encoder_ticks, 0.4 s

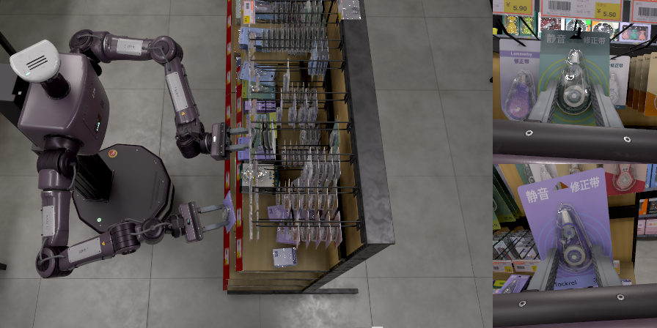R joints 19 77 9 109 -41 -1 94, 613 -358 1216, 92 35 -18, 33 -94 -11, 40. L joints 102 -2 -109 73 43 -78 64, 675 -125 1274, 93 3 37, 5 -100 -4, 40. Torso joints 681. Base. Camera 689 -689 2490, -1 37 -93, 100 8 2
2265,2921,2150,3291,1583,2036,3113,40,3204,2023,804,2883,2537,1165,2779,40,681,0,0,2048

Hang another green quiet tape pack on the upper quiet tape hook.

2266,2922,2148,3292,1583,2035,3114,33,3204,1984,741,2799,2567,1181,2808,64,681,0,0,2048
